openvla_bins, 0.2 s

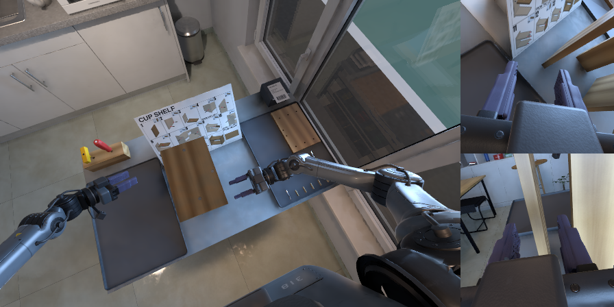R 17 140 766, -93 34 -12, -36 -88 31, 47. L -393 96 771, 59 -36 72, 80 36 -48, 47. Base. Camera 960, 0 -33 -94

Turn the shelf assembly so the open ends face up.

128 128 128 128 128 128 126 139 126 131 149 140 140 126 128 128 128
